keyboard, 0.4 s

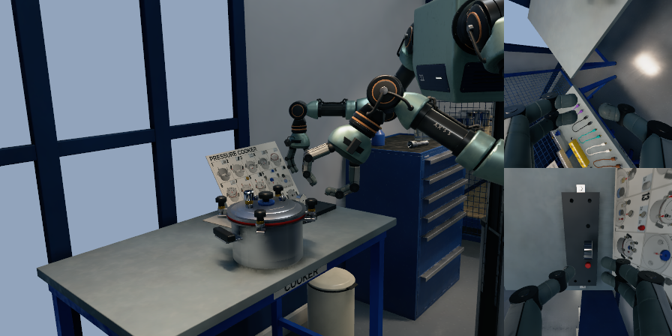R 174 371 1725, 0 100 0, -75 0 66, 34, tips 0 -26 145, 12 25 146, -12 25 147. L 129 239 908, -58 82 4, 81 58 -5, 25, tips 0 22 130, 12 -20 131, -12 -20 130. Base. Camera 556, -1 20 98, 100 4 0

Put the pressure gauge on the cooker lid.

R> d1 f1 w2 L> d1 r1 w3
